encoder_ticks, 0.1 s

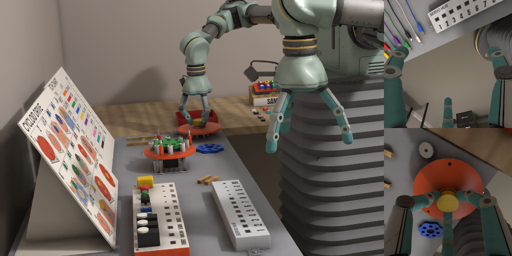R joints 97 70 -115 121 -123 87 38, 384 -361 53, 0 0 -100, -98 20 0, 33, tips 0 -24 146, 20 12 146, -21 12 146. L joints 118 83 -106 104 -128 124 -113, 378 508 209, 0 0 -100, 0 -100 0, 142, tips 0 82 147, 71 -41 147, -71 -41 147. Torso joints 325. Base. Camera 780 1525 494, -19 -95 -23, -98 21 -6
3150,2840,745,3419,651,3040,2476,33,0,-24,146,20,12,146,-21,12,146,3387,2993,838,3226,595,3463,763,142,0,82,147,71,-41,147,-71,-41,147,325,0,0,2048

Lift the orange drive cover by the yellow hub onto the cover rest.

3151,2841,746,3420,651,3041,2475,18,0,-15,142,10,7,142,-9,4,140,3387,2993,838,3226,595,3463,763,142,0,82,147,71,-41,147,-71,-41,147,325,0,0,2048
